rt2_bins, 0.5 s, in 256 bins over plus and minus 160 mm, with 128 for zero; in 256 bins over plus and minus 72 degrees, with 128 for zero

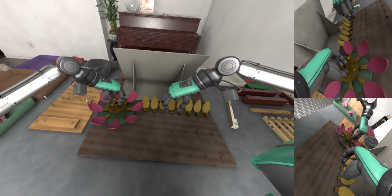R 384 -225 116, 0 0 -100, 40 91 0, 33, tips 15 23 125, 24 71 126, 6 71 125, -10 40 66, -21 40 59. L 503 1 84, -2 -1 -100, -17 98 -1, 16, tips 15 -31 124, 24 -63 126, 6 -61 125, -10 -43 56, -22 -42 51. Base. Camera 173 -27 429, 66 -25 -70, -29 -95 6

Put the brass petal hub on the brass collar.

0 128 128 128 128 128 128 166 128 128 128 128 128 128 128 128 128 128 128 128 128 128 128 128 127 125 128 128 128 253 128 128 128 128 128 128 128 128 128 128 128 128 128 128 128 128 128 128
